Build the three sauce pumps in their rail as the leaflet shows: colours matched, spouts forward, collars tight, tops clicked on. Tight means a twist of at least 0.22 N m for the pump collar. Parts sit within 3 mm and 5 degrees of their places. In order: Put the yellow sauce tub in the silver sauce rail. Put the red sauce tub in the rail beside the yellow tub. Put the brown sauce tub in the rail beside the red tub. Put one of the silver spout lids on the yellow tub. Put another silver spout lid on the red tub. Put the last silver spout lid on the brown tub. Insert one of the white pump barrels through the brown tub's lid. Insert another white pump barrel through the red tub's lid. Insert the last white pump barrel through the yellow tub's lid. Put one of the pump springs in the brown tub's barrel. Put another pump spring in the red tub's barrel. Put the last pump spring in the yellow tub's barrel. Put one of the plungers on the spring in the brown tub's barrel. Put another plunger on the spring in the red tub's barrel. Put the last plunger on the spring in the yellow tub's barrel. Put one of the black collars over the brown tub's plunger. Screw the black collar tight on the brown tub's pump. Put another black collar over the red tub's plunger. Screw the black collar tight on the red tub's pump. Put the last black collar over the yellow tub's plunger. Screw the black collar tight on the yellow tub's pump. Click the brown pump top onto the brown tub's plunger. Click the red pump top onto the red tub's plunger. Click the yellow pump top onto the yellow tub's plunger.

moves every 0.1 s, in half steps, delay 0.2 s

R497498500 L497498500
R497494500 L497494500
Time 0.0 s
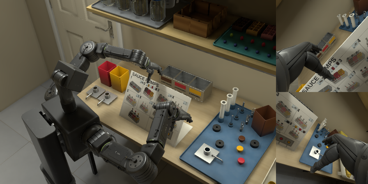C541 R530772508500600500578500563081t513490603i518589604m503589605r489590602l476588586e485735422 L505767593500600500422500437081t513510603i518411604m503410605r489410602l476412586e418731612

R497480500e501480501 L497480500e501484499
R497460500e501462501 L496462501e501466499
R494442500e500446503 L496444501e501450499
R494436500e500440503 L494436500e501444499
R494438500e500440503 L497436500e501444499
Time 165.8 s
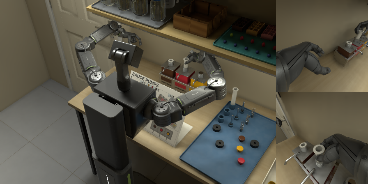C541 R558786652436574522531498595018t513522605i521552606m505552605r492536547l482535543e580750544 L479781700539577449420500440049t513492604i520430606m505430606r492466555l482467550e400752648

hold
hold
hold
hold
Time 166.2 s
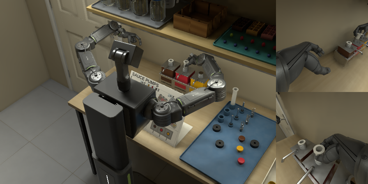C541 R558790652436574522531498595018t513522605i521552606m505552605r492536547l482535543e580753545 L479781700539577449420500440049t513492604i520430606m505430606r492466555l482467550e400752648

Rt501510498i499494498m500497499
Rt501500500i500499500m500499500
Rt500499500i500501500m500501500
Rt500499500i500502500m500502500
Rt500499500i500502500m500503500
Rt500498500i500503500m500503500
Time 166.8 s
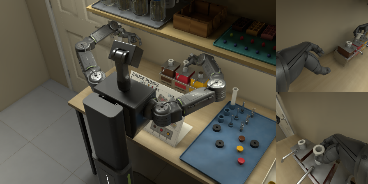C541 R558790652436574522531498595021t513520605i521553606m505553605r492536547l482535543e580753545 L479781700539576449420500440049t513492604i520430606m505430606r492466555l482467550e400752648

Rt500493499i499510499m500508500r500498502l500499503
Rt500490499i499513499m500511500r500497503
Ri499510499r500499505l500499505
Rt500497500r500500504
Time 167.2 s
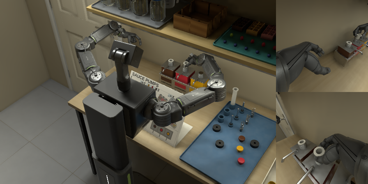C541 R558790652436574522531498595028t513517605i521558606m505557605r492536547l482535543e580753545 L479781700539576449420500440049t513492604i520430606m505430606r492466555l482467550e400752648

Rt500501500i500501500m500502500r500500503
Rl500500501
Rr500500502l500500501
Rr500500503l501499502
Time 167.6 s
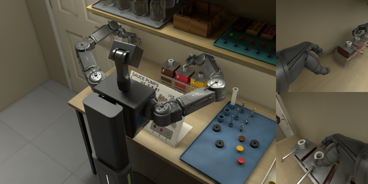C541 R558790652436574522531498595044t513510604i520568605m505566605r492534553l482534548e580753545 L479781700539576449420500440049t513492604i520430606m505430606r492466555l482467550e400752648

Rr500500502
hold
hold
R508484493
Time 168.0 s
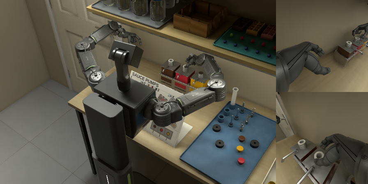C541 R558790652436574522531498595043t513511604i520568605m505567605r492534555l482533550e580753545 L479781700539576449420500440049t513492604i520430606m505430606r492466555l482467550e400752648

R519468489
R539456475500502500500
R557456459501506502500e515484466
R572472444501510502500
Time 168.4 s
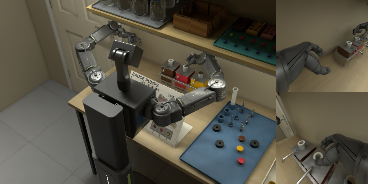C541 R560787651436574522531498595043t513512604i520568605m505567605r492534555l482533550e580753544 L479781700539576448420500440049t513492604i520430606m505430606r492466555l482467550e400752648

R580492430501512502500
R582510422500514504500
R584518418500514504500
R584522418500514504500e517518425
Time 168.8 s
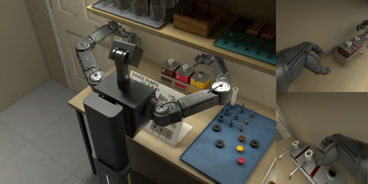C541 R572783642437573526537498593043t513512604i520568605m505567605r492534555l482533550e583751536 L479781700539576448420500440049t513492604i520430606m505430606r492466555l482467550e400752648

R585522420499514503500e512516430
R585520423499514503500e508514438
R583520424499516503500e507516440
R577518425499522503500e503510438
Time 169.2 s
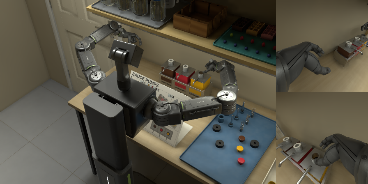C541 R586787629438572532545499589043t513512604i520568605m505567605r492534555l482533550e587754522 L479781700539576448420500440049t513492604i520430606m505430606r492466555l482467550e400752648

R569514427501528502500e501502434
R561514430501536502500
R556510433500540500500
R557508434500538500500
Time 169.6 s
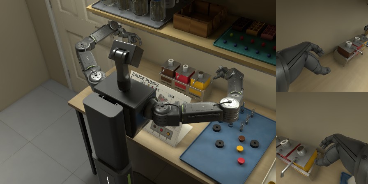C541 R599790618442571540556500583043t513512604i520568605m505567605r492534555l482533550e587755511 L479781700539577448420500440049t513492604i520430606m505430606r492466555l482467550e400752648

R560506437500534500500
R571506435500526500500
R582506434500520500500
R589506434500514500500
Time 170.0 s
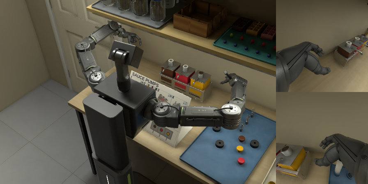C541 R610792607452570552573500568043t513512604i520568605m505567605r492534555l482533550e586754499 L479781700539577449420500440049t513492604i520430606m505430606r492466555l482467550e400752648

R589508434500512500500e496508486
R569520448500510500500
R544532465
R517540485
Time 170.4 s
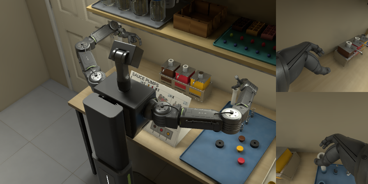C541 R625793597456570556579500562043t513512604i520568605m505567605r492534555l482533550e585756494 L479781700539577449420500440049t513492604i520430606m505430606r492466555l482467550e400752649

R501540497499502498500
R495526503
hold
hold
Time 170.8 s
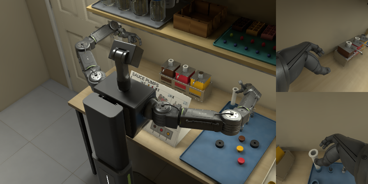C541 R628800594457571557580500560043t513512604i520568605m505567605r492534555l482533550e585758494 L479781700539577449420500440049t513492604i520430606m505430606r492466555l482467550e400752649

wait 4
R497500499
hold
hold
R494502501
R492508507
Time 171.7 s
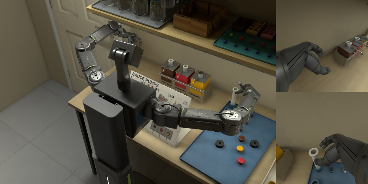C541 R628801594458571557580500560043t513512604i520568605m505567605r492534555l482533550e585759494 L479781700539577449420500440049t513492604i520430606m505430606r492466555l482467550e400752649

R486516513
R485522518
R482524517
R483522515
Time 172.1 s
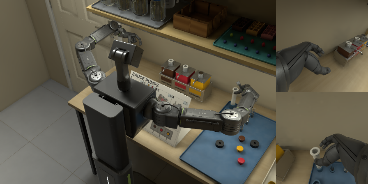C541 R627803596458571557580500560043t513512604i520568605m505567605r492534555l482533550e586759495 L479781700539577449420500440049t513492604i520430606m505430606r492466555l482467550e400752649

R487516510
R491512508
hold
hold
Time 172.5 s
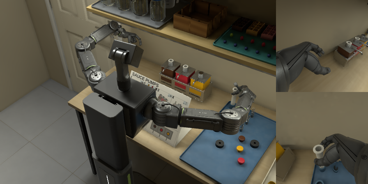C541 R624806599458571557580500560043t513512604i520568605m505567605r492534555l482533550e586760497 L479781700539577449420500440049t513492604i520430606m505430606r492466555l482467550e400752649

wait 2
Rt500505500i500495500m500496500
hold
Ri500495500m500496500
Rt499504500i500495500m500496500
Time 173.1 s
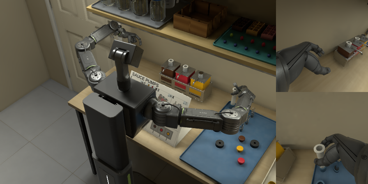C541 R624807599458571557580500560042t513512604i520567605m505566605r492534555l482533550e586760497 L479781700539577449420500440049t513492604i520430606m505430606r492466555l482467550e400752648

Ri500495500m500496500
Rt500503500i500495500m500496500
Rt500503500i500495500m500496500
Rt500504500i500495500m500496500
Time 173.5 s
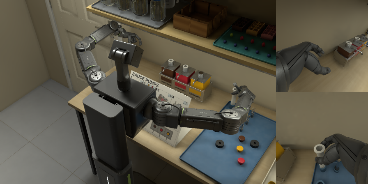C541 R624807599458571557580500560030t512518604i520560605m505560605r492534555l482533550e586760497 L479781700539577449420500440049t513492604i520430606m505430606r492466555l482467550e400752649

Ri500495500m500496500
Rt500504500i500495500m500496500
Rt500499500i499499500m500496500
Rt500502500i499498500m500499500
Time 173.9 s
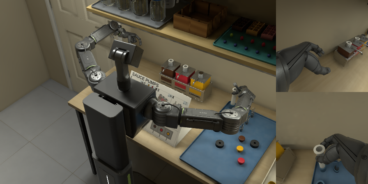C541 R624807599458571557580500560022t513521604i520554605m505556605r492534555l482533550e586760497 L479781700539577449420500440049t513492604i520430606m505430606r492466555l482467550e400752649

Rt501510498i499495499m500497499r500500499l500500499
Rt502518495i499492497m500495497r500500497l500500498
Rt502519495i499491497m500493497
Rt502519495i498490497m499491497l501500498
